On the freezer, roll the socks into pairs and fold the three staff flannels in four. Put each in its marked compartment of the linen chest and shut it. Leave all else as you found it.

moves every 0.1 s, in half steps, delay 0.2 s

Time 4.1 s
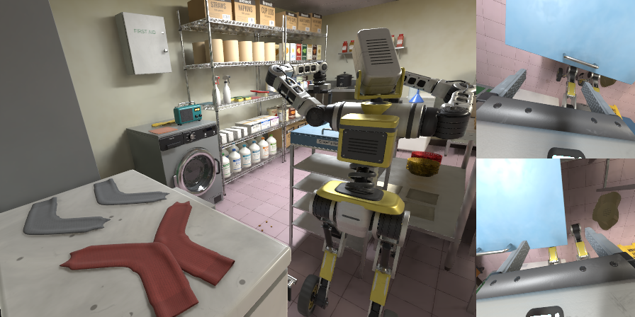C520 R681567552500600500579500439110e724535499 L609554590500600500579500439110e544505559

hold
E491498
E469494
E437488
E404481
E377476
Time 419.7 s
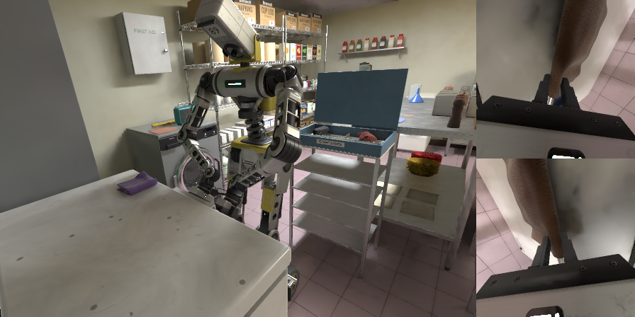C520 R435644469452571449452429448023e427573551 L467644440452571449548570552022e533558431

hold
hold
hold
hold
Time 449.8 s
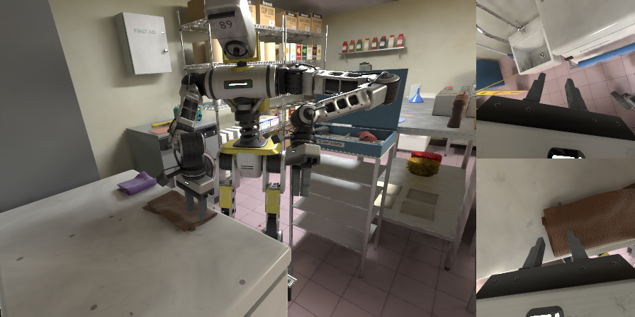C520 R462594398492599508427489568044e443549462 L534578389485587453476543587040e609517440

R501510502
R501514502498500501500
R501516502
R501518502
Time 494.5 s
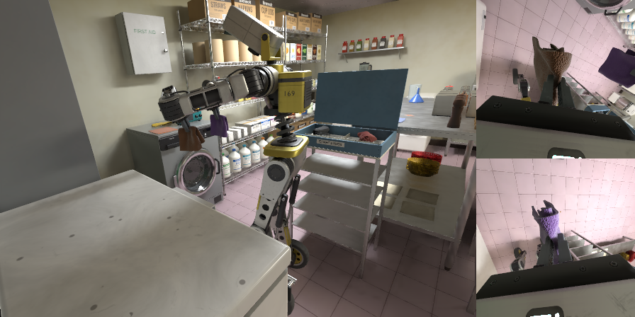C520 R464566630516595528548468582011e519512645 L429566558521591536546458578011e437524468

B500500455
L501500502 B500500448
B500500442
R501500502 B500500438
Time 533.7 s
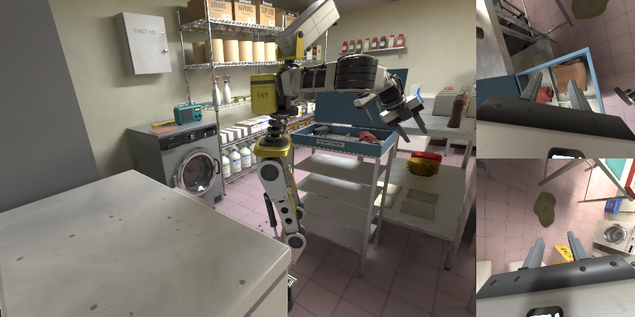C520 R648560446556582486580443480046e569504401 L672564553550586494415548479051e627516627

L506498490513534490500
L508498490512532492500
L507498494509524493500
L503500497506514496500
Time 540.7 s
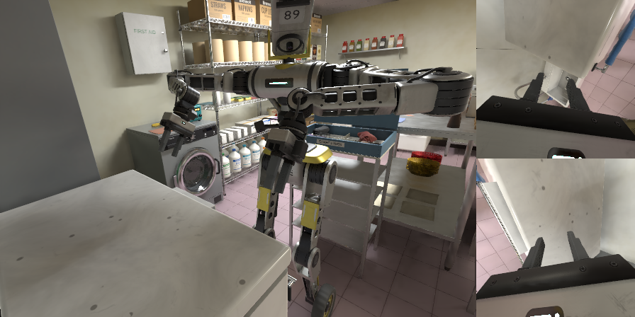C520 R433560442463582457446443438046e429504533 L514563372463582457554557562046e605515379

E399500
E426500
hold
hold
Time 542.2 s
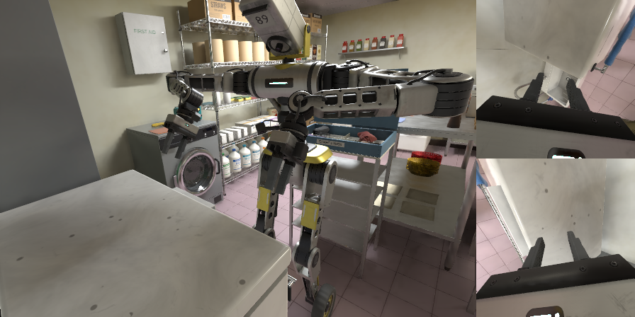C520 R438563441462582457446442439046e428505529 L515565374462581456553558561046e606516379

R561542488498502501500 L511538525495504504500
R559542489497502503500 L511538525495502504500
R558544490497502503500e511528436 L512538526497502503500
R556546489498502504500 L509540526497502503500
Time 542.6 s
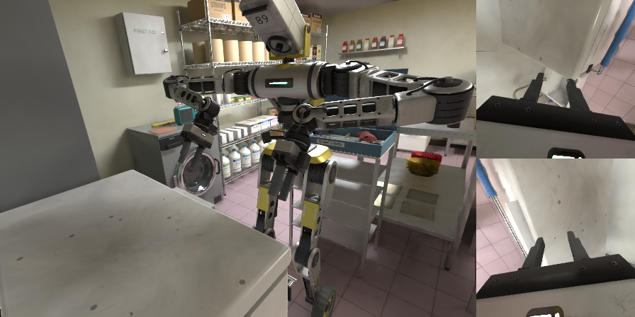C520 R451571438460580456446440441046e428510517 L518573379458579454553562558046e608520380

R553546491 L511544528497502503500
R554548496497500503500 L511548528498502504500
R556548497495500504500 L512548529497500505500
R556550497495500504500 L513550531
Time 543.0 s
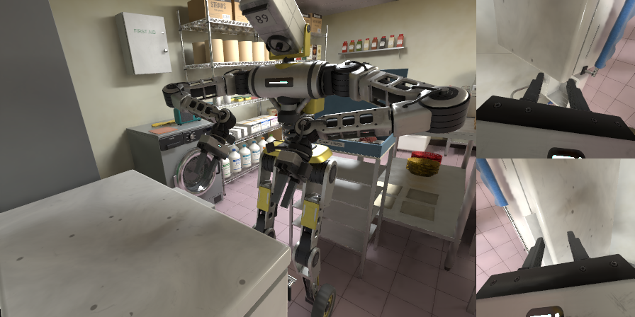C520 R463581436458579455447438442046e431518503 L520582384456577453553564556046e609525381

R554552499495500504500 L513550534497500503500
R554552499495500504500 L514552532497500503500
R553554497495500504500e542550456 L514552532497500503500e489534509
R549558495495500504500e543548461 L510554531497500503500e487534509
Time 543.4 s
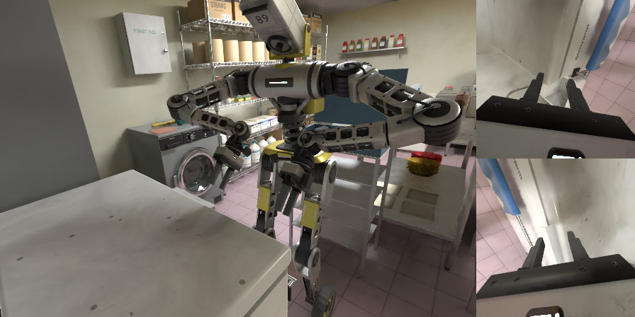C520 R475592436455576452448435445046e438529492 L523593391454574451551567554046e608532383

R542558493495500504500 L505554525497500503500e486536512
R535558494495500504500 L503556519497500503500e488534513
R529560491 L501560510497500503500e486532512
R524562485498498501500 L498564504
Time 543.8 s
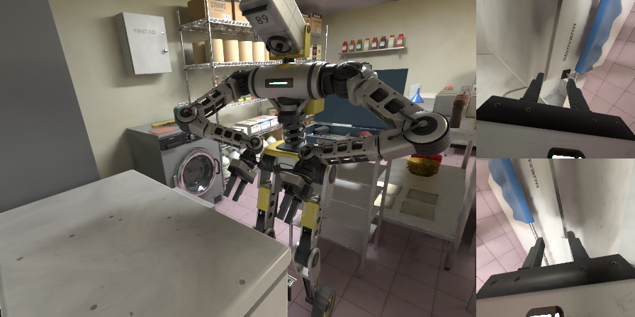C520 R485604434453572450450431447046e447540484 L525604398452572450549569553046e606540385

R518566484 L497566505
R517568486 L498570507
R515572487500500500500 L500572506
R512570487e536532496 L498570504
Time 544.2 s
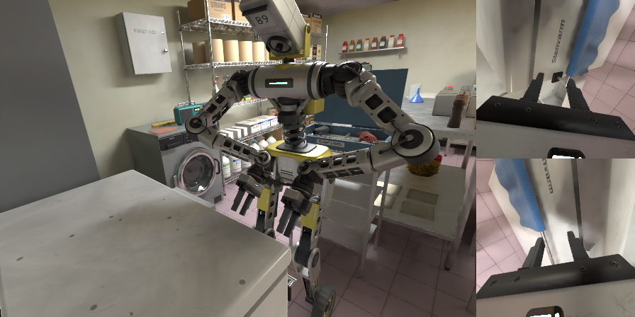C520 R491618432452571449452429448046e455549481 L525618399452571448548571552046e603547388

R506554492e527522498 L498552501
R503532497e516512500 L498532501
R503514500 L500514500
hold
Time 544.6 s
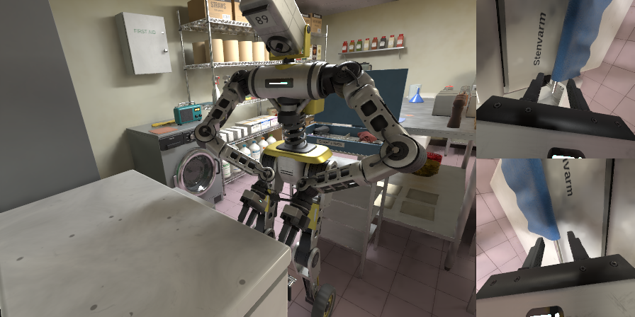C520 R493632429451571449452429448046e463556481 L524632400452571449548571552046e600554392

hold
hold
R497504497 L499502498
R496508495 L496506495
R492512494 L491512492
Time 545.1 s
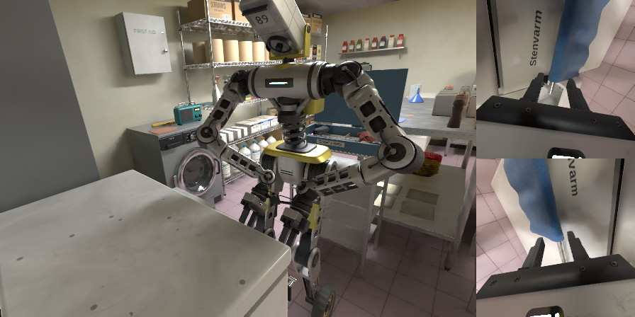C520 R493634429452571448452429448046e464557481 L524634400452571449548571552046e599555393

R489518491 L488516486
R487520488 L488518486
R487520488 L488518486
R487518488 L487520488e482504500
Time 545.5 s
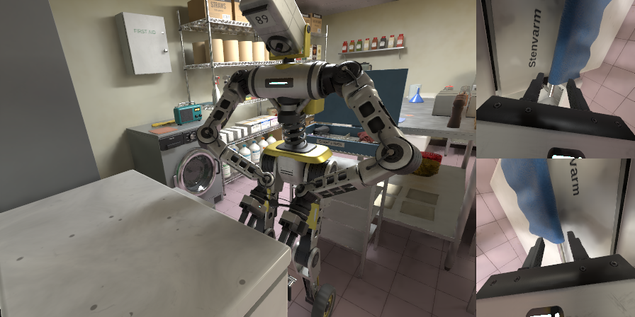C520 R492637427451571449452429448046e464557481 L523636398452571449548571552046e598556393

R487518488 L487520485
R487520485 L486518483
R487518485 L486518483
R491514489 L488514489
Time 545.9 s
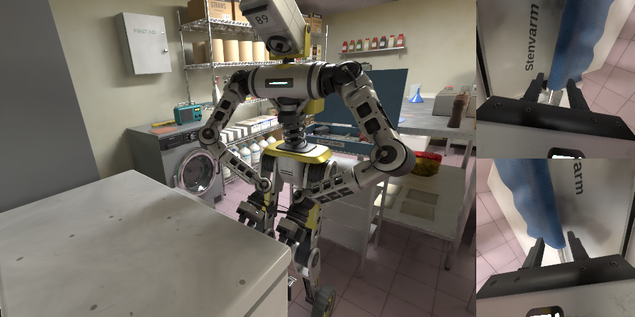C520 R489641425452571449452429448046e465558481 L520641395452571449548571552046e594557393

R495510494 L492510494
R497504497
hold
hold
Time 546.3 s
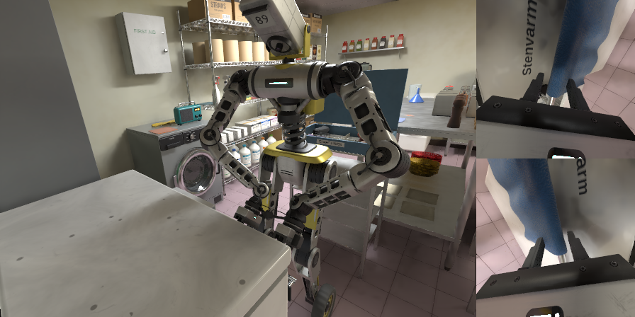C520 R487644422452571448452429448046e467559481 L517644393452571449548571552046e592558394

hold
hold
hold
hold
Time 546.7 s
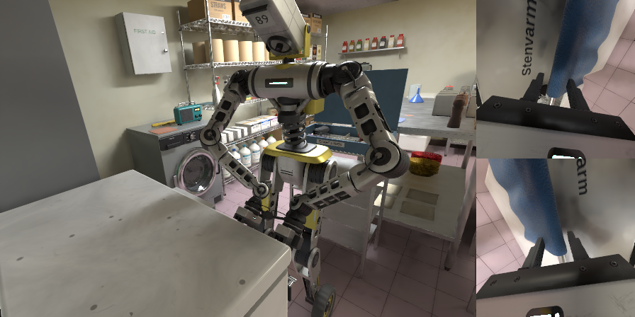C520 R486644422452571448452429448046e467559481 L517644393452571449548571552046e592558394

R500500500500500500496 L500500500498500501496
hold
L500500500500500500496
R500500500500500500496
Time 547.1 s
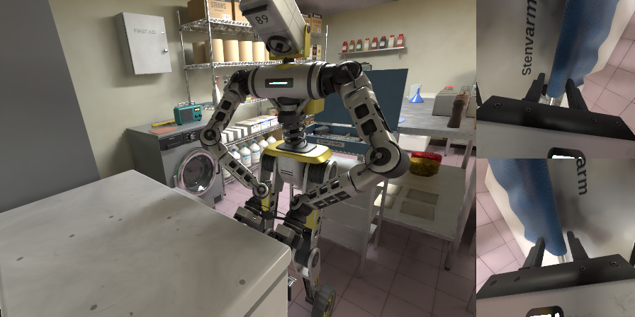C520 R486644422452571448452429448042e467559481 L517644393451570448548571551042e592558394

hold
hold
R500500500500500500496 L500500500500500500496
hold
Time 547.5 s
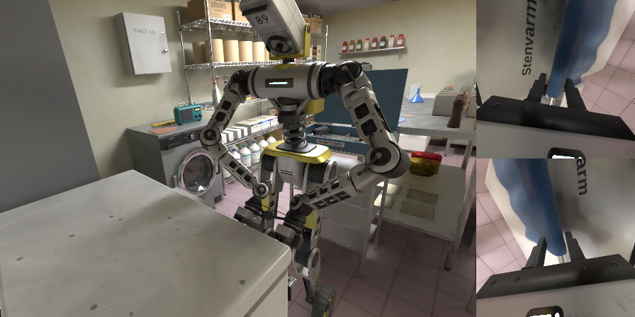C520 R486644422452571448452429448038e467559481 L517644393451571448548571551038e592558394

R500500500500500500496 L500500500500500500496
hold
R500500500500500500497
hold
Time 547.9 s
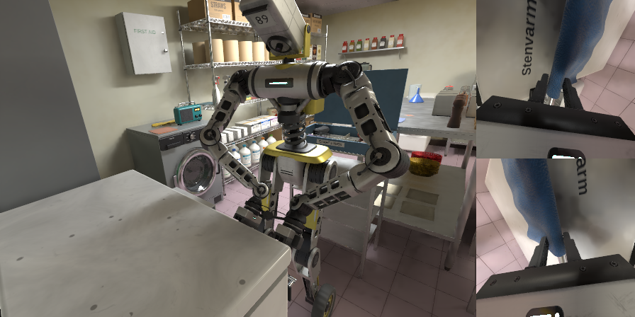C520 R486644422452571448452429448030e467559481 L517644393451571448548571551030e592558394

hold
hold
R500500500500500500496 L500500500500500500496
hold
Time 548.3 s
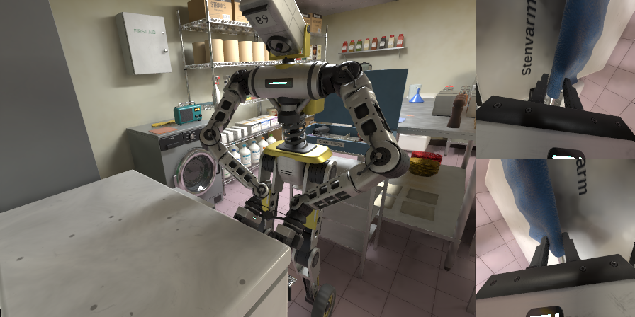C520 R486644422452571448452429448027e467559481 L517644393451571448548571551030e592558394

R501502502500500500496 L500500500500500500496
hold
R501502502500500500496 L499498498500500500496
hold
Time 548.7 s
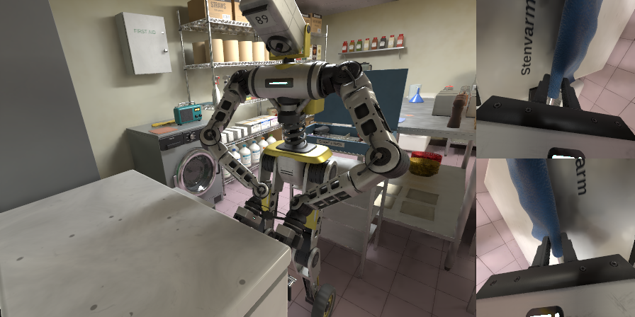C520 R486644422451570448452429448022e467559481 L518644393452571449548571552024e592558394

R501502502502500499496 L499498498498500501496
hold
L499498498498500501496
hold
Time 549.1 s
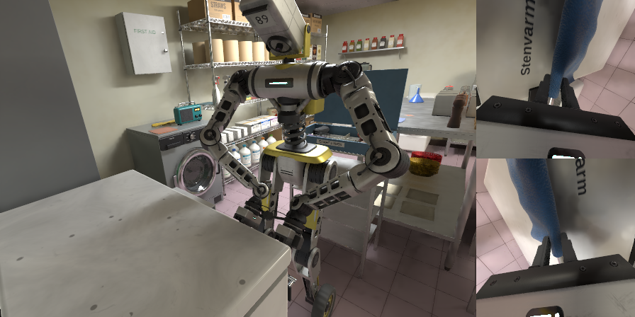C520 R486644422451570448452429448021e467559481 L518644393451571449548571552022e592558394

hold
hold
hold
hold
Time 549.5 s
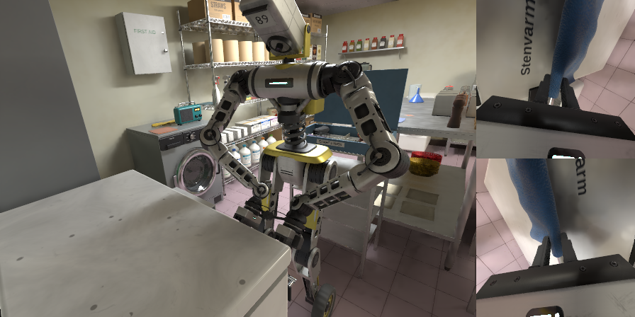C520 R486644422451570448452429448021e467559481 L518644393451571449548571552021e592558394

hold
R503500503 L500494500
R504498505 L501492502
R505496506 L503492503
R507496505500500500505 L503492503500500500505
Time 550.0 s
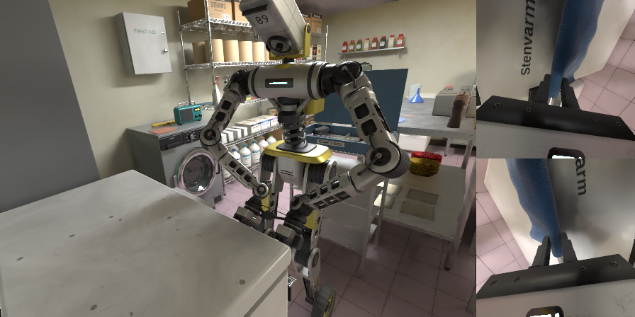C520 R486644422451570448452429448021e467559481 L518644393451571449548571552021e592558394

R507496505 L503492500
R504498505500500497505 L503494500498500501505
R503498503500500497505 L501494502497500500505
R503496503500500500505 L503496503499498498505
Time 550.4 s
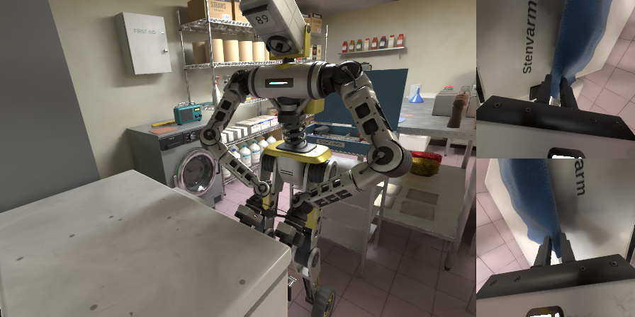C520 R488643423451570448452429448017e466559481 L519642394452571449548570552017e593557394

R504496505500500500505 L504496505500500500505
R504496505500500500505 L504496505500500500505
R503496503 L504498505
R504494502500500500505e499494493 L504498505500500500505
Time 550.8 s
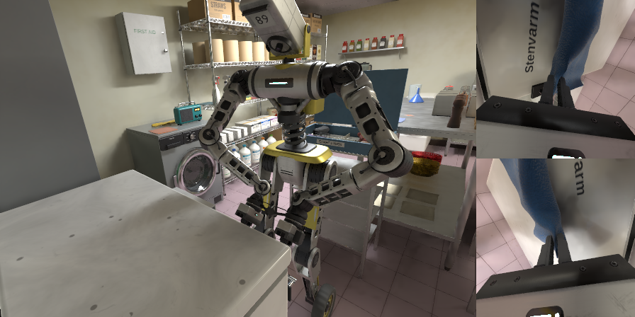C520 R488642424452571448452429448009e466559482 L519641394452570448548571551009e594557394

R504494502 L504496505
R503496500500500500505 L504494505500500500505
R503496503 L504494505
R503494503 L503494503
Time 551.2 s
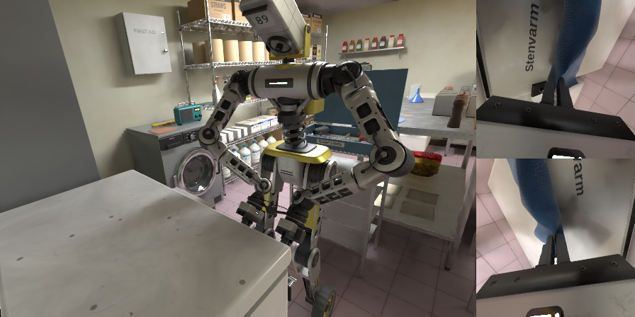C520 R489641425452571448452429448006e465558481 L520640395452570448548571551006e595557394

R503494503 L504494505
R503494503 L504494505
hold
hold
